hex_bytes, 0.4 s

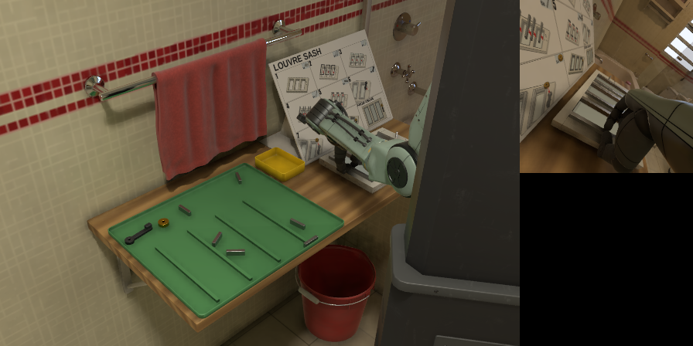R 248 812 1249, 4 100 9, 82 -8 56, 0, tips 22 45 128, 25 67 131, 8 54 76, -14 52 67. Base. Camera 832, 0 55 84, 100 0 0

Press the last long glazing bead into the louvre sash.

80680F78D800800800FFF800800800800800800800800800800800800800800800
